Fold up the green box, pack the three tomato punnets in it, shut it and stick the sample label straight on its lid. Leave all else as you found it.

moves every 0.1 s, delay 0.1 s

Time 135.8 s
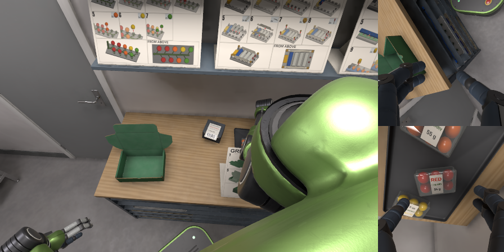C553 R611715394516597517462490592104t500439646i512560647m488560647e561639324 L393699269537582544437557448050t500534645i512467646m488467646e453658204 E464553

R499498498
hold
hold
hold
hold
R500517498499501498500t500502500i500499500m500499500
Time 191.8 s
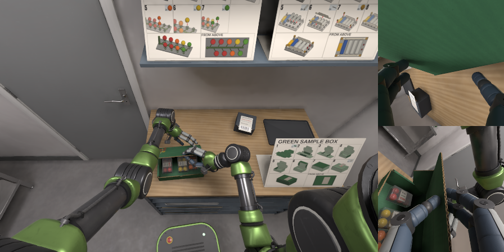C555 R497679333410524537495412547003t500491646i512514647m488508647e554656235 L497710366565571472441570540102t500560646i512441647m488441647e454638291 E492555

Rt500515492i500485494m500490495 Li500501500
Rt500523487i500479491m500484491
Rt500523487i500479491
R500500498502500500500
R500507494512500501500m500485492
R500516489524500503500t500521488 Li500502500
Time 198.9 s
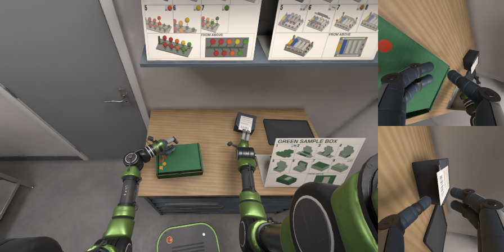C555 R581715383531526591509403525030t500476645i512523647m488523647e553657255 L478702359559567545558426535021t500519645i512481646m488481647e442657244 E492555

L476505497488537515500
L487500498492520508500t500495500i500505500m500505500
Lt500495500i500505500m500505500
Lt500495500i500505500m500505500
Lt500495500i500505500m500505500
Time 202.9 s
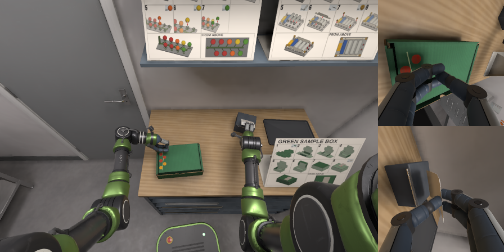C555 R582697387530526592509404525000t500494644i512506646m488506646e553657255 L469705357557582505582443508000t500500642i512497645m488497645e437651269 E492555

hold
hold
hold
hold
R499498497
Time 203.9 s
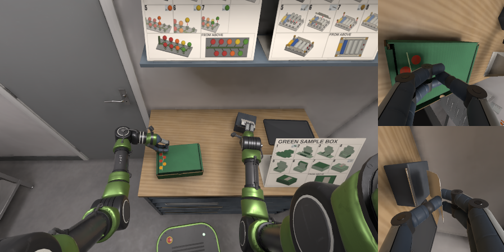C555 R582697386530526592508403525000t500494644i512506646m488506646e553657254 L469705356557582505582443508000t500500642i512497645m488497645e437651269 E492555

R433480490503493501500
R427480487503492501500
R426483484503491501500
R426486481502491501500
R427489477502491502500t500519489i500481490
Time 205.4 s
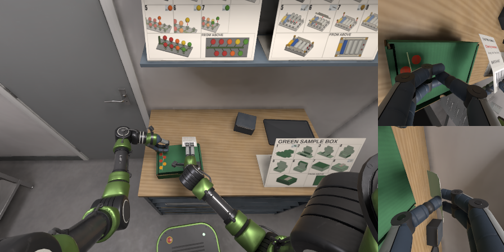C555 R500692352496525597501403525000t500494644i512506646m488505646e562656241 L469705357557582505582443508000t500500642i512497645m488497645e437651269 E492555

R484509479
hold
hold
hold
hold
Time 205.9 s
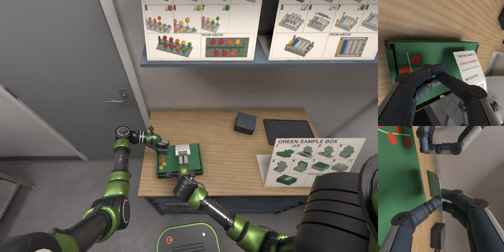C555 R492697342491526596498403526000t500494644i512506646m488506646e565656242 L469705357557582505582443508000t500500642i512497645m488497645e437651269 E492555

hold
R500509497
R500518496499500500500
R500521494498500500500
R500519494496500499500 L502500498
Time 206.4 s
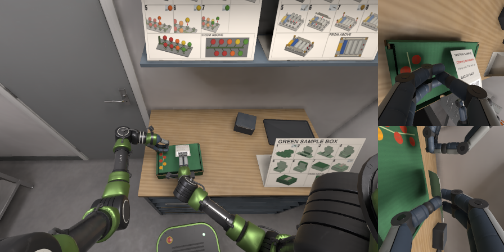C555 R491701342491526596498404526000t500494644i512506646m488506646e565656242 L469705357557582505582443508000t500500642i512497645m488497645e437651269 E492555

R501516492491500499500 L514500493
R501515490486500499500 L528501488
R501514490482500498500 L541504489
R501513492479500498500 L548508494
R501511494479500498500 L544516498
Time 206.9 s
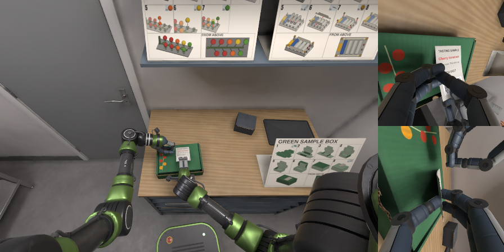C555 R492708338492542590496409542000t500494644i512506646m488506646e563656243 L479706354557582505582443507000t500500642i512497645m488497645e440652266 E492555

R500508497481500499500t500518490m500480489 L535523500
R499506499487500499500 L522525500
R499504500 L512522500
R500502500 L505517499
R500500500t500514493i500485493m500485493 L502513498
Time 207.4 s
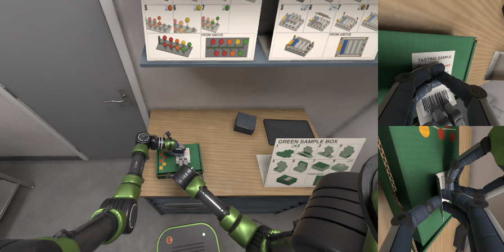C555 R492712337493560580495420560000t500494644i512506646m488505646e558657245 L490714354557582505582443508000t500500642i512497645m488497645e443652268 E492555

R500496501t500505498i500495498m500495498
R500493503t500499500i500501500m500501500 L501510497
R500493499t500498500i500502500m500502500
R501494493t500497500i500504500m500504500
R502496486t500498499i500505500m500505500
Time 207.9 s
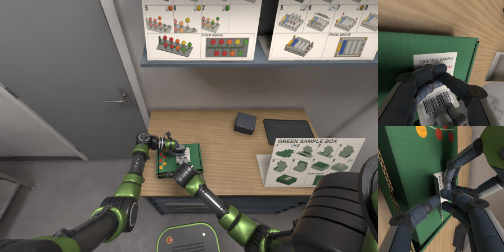C555 R492711339493561579494420560000t500490645i512507646m488507646e558657247 L490716355557582505582443507000t500500643i512501644m488501644e443651270 E492555

R502497481t500492499i500511500m500511500 Lt500485491i500509495m500509495
R503496475t500493498 Lt500489494i500505497m500506497
R503496472t500494498 Lt500492496i500502499m500503498
R503496477t500497497m500504500 Lt500495499i500499501m500499500
Lt500498500i500496502m500497501
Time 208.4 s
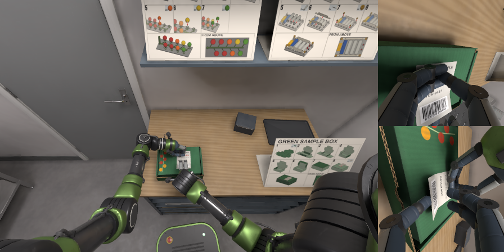C555 R492710331493560580495420560025t500476646i512518646m488518646e561657244 L491716354557582505582443508000t500503643i512501644m488501644e443651269 E492555

Rt500501498 Lt500496499i500497501m500498501
Rt500503498
R501498495t500504499 Li500498501
Rt500504499 Li500498500m500499500
Rt500503501 Lt500494497
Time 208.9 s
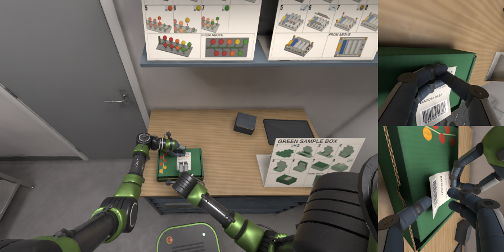C555 R492710329493560580495420560024t500477644i512519646m488519646e563656243 L491716355557582505582443507000t500504644i512501644m488501644e443651270 E492555

Lt500493497i500499500
R500500502 L502501496500502500500t500491496i500501499m500501499
R500500504 L506489494500506500500t500490495i500502498m500503498
R500500504 L507483483500507499500t500490495i500503498
L506483470500505499500t500490495i500506497m500507497
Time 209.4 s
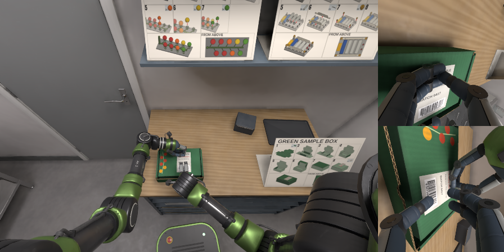C555 R493709329493561579494420560022t500480645i512519646m488519646e563656242 L492714353557582503582443504000t500501643i512498645m488498645e444651269 E492555

L503493466t500490495i500507496m500508496
L501506473t500490495i500508496m500509496
L500515486t500489494i500509496
L500519495t500489494m500510495
L500518499t500488494i500510496
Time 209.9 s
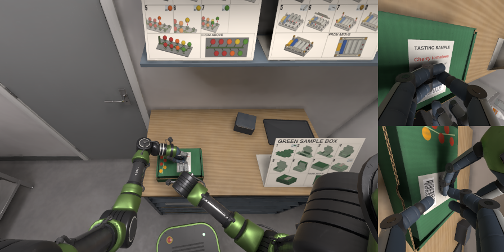C555 R493709330493560579494420560022t500480645i512519646m488519646e563656243 L493714344557582502582443502000t500500643i512498645m488498645e444654260 E492555

L500514500
L501514499t500490494i500506497m500507496
Lt500488494
R500501498 Lt500491496i500502498m500503498
R501501494 Lt500495498i500498500m500499500
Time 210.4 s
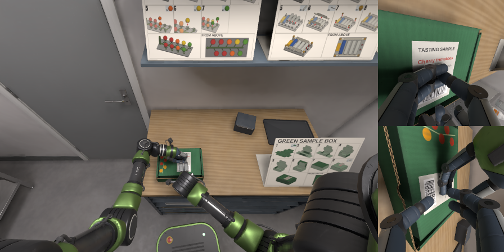C555 R493709330493560580494420560022t500480645i512519646m488519646e563656244 L492716345557582502582443501000t500502643i512502644m488501644e444654263 E492555

R501501490 Lt500497500i500497501m500498501
R501501488
R500500486 L502512499
R500498486 Li500496501
R501496484
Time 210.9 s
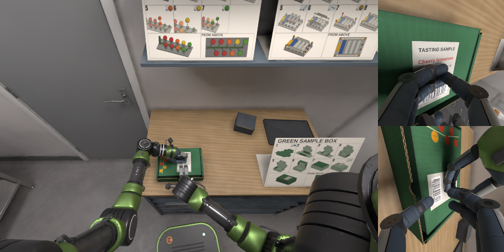C555 R493710325493560580494420560022t500480645i512519646m488519646e566656243 L492716345557582502582443501000t500504645i512502644m488502644e444654262 E492555

R501494481
R501494484
hold
R501499497
hold
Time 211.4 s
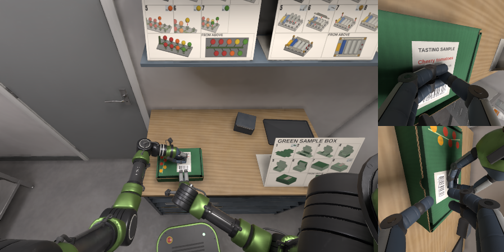C555 R493707319493560580494420560022t500480645i512519646m488519646e570655242 L492716345557582502582443501000t500504645i512502644m488502644e444654262 E492555

hold
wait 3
R500501503
R500502504
R500502504
R501501503
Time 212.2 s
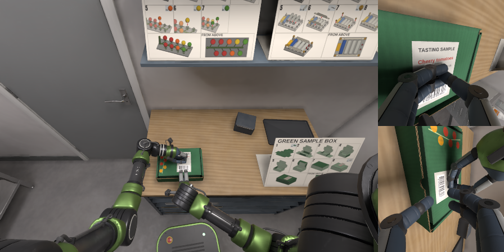C555 R493708319493560579494420560022t500480645i512519646m488519646e570655242 L492716345557582502582443501000t500504645i512502644m488502644e444654262 E492555

hold
hold
hold
R516485507500498500500t500496500i500505500m500504500 L502498501
R533471512499496500500t500495500i500506500m500505500 L501486504
R549465516499496500500t500487500i500513500m500513500 L501483515t500498499i500496501m500497501
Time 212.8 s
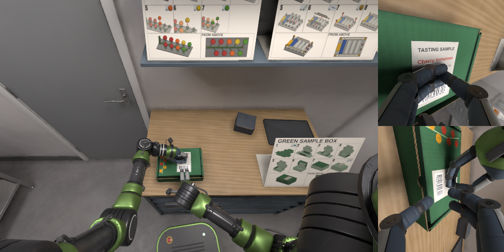C555 R495705320492560579494420560026t500478645i512521646m488521646e571655241 L493715345557582502582443502000t500503644i512500645m488499645e444654262 E492555

R557468516500496500500t500496500i500504500m500504500 L500485524
R561474516500496500500t500491500i500510500m500510500 L500496523i500501500m500502499
R563478516501495500500t500496500i500504500m500504500 L499507515t500497499i500503499m500503499
R564482517501495499500t500488500i500512500m500512500 L499514507t500496498i500504499m500504498
R565485518500496499500t500496500i500504500m500504500 L499515503
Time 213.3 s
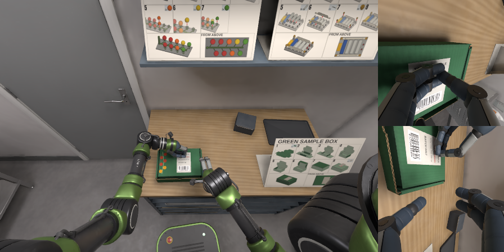C555 R520693327485562577490421561048t500466645i512532646m488532646e572651222 L492713352557582501582443502000t500501644i512497646m488497646e443652268 E492555

R565488518500496499500t500490500i500510500m500510500 L499513500t500497499i500503499
R562490517500496499500t500485500i500516500m500516500 Lt500496498i500502499
R545494512t500485500 L500499498t500494497i500501499m500503499
R525497508 L501488493t500494497m500502499
Ri500504500m500504500 L501483477t500493497i500502499m500503499
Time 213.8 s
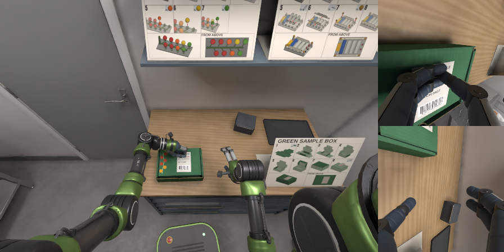C555 R544688334481562576485421560085t500448646i512550647m488550647e553650216 L492715353557582502582443502000t500502644i512499645m488499645e444651271 E492555

Ri500502500 L501482460t500492496i500505497m500506497
L501491449
L501499450t500493497i500505498m500506497
L501508464t500492496i500507497m500507496
L501514479t500491496m500508496
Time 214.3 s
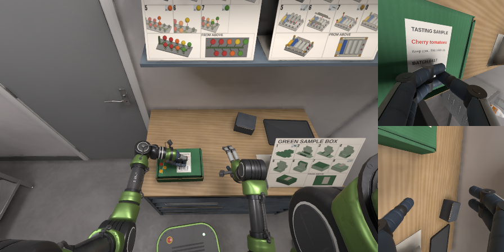C555 R545688334482562576485421560089t500446645i512553647m488553647e552651216 L493711338557582502582443502000t500501643i512498645m488498646e443656253 E492555

L501517492t500493496i500506497m500506497
L500517497
L500514499t500492496i500506497m500507497
L500511498t500489494i500508496m500509495
Lt500488493
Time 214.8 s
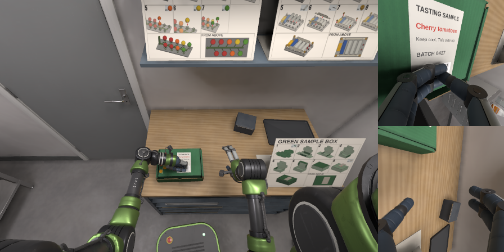C555 R545688334482562576485421560089t500446645i512553647m488553647e552651217 L493716333557582502582443502000t500501643i512501644m488500645e443656249 E492555

L501510498t500483490i500510495m500511494
R500501501 Lt500486493i500506497m500507496
Lt500490496i500503498m500504498
Lt500494498i500500499m500501500
Lt500497500i500497501m500499501
L501502498
L501490498
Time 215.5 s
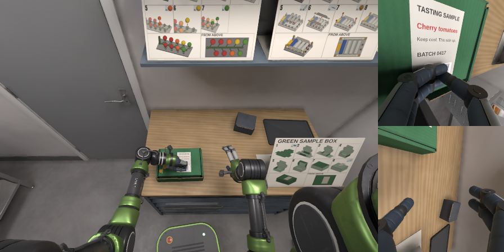C555 R545688334482562577485421560089t500446645i512553647m488553647e552651217 L493716334557582502582443501000t500503644i512501644m488501645e443656250 E492555

L494475499499499500500t500498499i500496501m500497501
L480460501500497500500t500506500i500493501m500493500
L463456502501495500500t500509501i500493501m500492500
L450461503502494500500t500517502i500485501m500483501
L442470504502494500500t500510502i500492501m500492501
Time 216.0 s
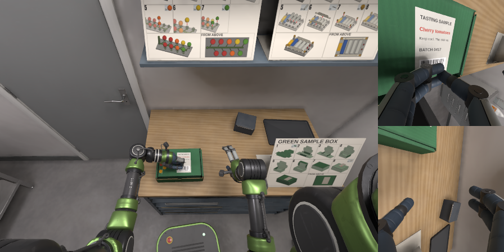C555 R545688334482562576485421560089t500446645i512553647m488553647e552651216 L487706333557582503582443504000t500504644i512495646m488495646e442657245 E492555

L438477506502494500500t500513500i500488500m500488500
L436482507501494500500t500506500i500494500m500495500
L435485508501494500500t500512500i500487500m500488500
L434487507501494500500t500505500i500494500m500495500
L434489507502494501500t500512500i500488500m500488500
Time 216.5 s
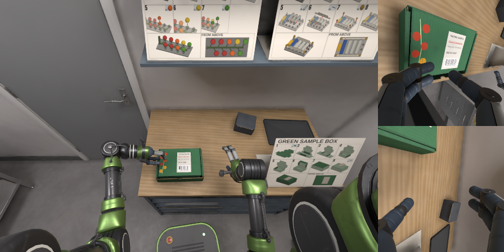C555 R545688334482562576485421560089t500446645i512553647m488553647e552651216 L461695337557582511581442510026t500522646i512479646m488479647e440657246 E492555

L445491505t500517500i500483500m500483500
L466495502501497501500t500524500i500477500m500476500
L486497501t500521500i500478500m500478500
L497499500
hold
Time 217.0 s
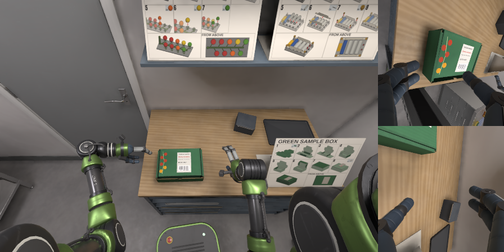C555 R545688334482562576485421560089t500446645i512553647m488553647e552651216 L442692339556582516581442514077t500548646i512454647m488454647e436656250 E492555

hold
hold
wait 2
L501499498
L501499498
hold
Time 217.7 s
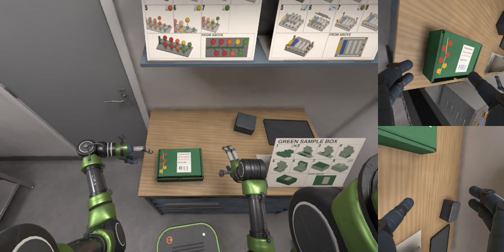C555 R545688334482562576485421560089t500446645i512553647m488553647e552651216 L442692339555582516581443514089t500553646i512447647m488447647e436656250 E492555

hold
hold
hold
hold
hold
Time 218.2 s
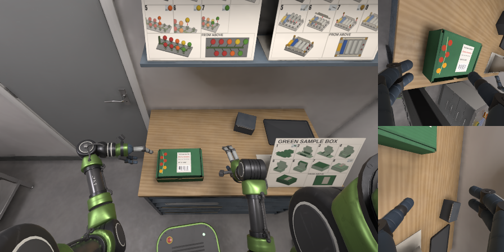C555 R545688334482562576485421560089t500446645i512553647m488553647e552651216 L442692339555582516581443514089t500553646i512447647m488447647e436656250 E492555

hold
hold
hold
hold
hold
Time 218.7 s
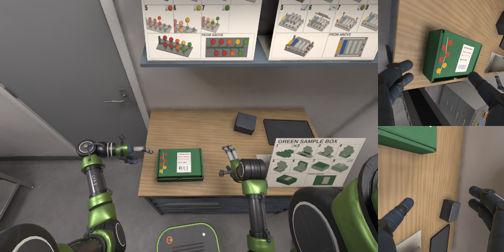C555 R545688334482562576485421560089t500446645i512553647m488553647e552651216 L442692339555582516581443514089t500553646i512447647m488447647e436656250 E492555

done
